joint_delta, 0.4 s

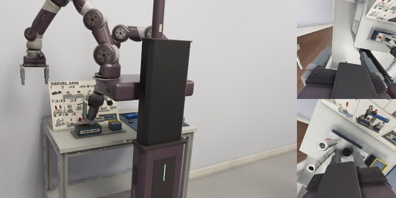R joints -60 48 31 89 54 -7 -35, 296 179 97, 23 19 -96, 65 -76 1, 40. L joints 54 20 9 115 -1 35 -53, 269 476 311, 0 0 -100, 0 -100 0, 94. Torso joints 851. Base. Camera -1060 650 551, 83 -51 -23, -51 -86 7

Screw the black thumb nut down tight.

R578328884148336723172502 L502513478509501500498500 T499 B500500500
